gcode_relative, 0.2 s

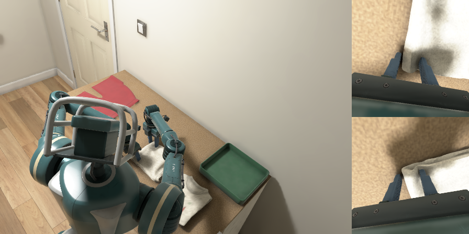R 527 66 18, -9 -12 -99, -33 -93 14, 40. L 401 103 19, 15 -21 -97, -32 -93 15, 40. Base. Camera -329 -362 1097, 69 26 -67, 42 -90 9

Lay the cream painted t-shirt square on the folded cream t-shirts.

T1 G91 G1 X-0.7 Y-1.4 Z0.2
T2 G91 G1 X-0.6 Y-0.8 Z0.1 A0.1 B0.2 C0.0 S40.3
